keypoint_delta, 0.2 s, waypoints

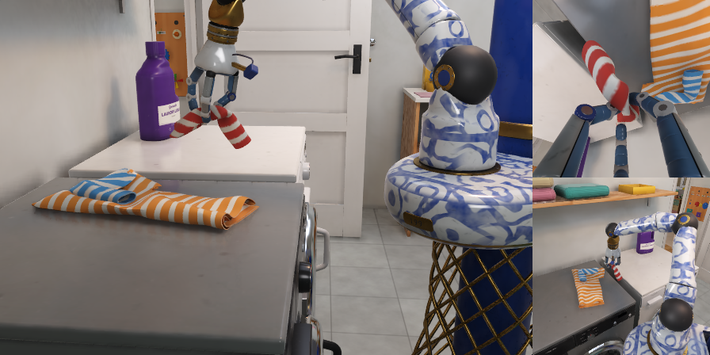R -120 171 1077, -22 96 16, -92 -15 -36, 29, tips 0 -4 144, 18 8 149, -39 22 147. Camera 1181, 0 28 96, 100 1 0

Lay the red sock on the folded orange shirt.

R487506432488498492515503503t500503499i485494494m500501500
